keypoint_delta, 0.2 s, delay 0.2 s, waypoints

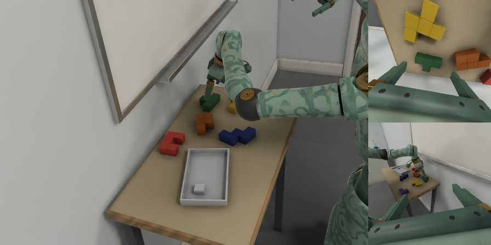R 399 584 1474, -87 28 -41, -48 -26 84, 110. L 30 760 1217, -26 94 21, -53 4 -84, 110. Base. Camera 1600, -7 59 80, 99 11 0

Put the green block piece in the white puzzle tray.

R500500500500500500500500499 L485544518500499494500505494 B500500500
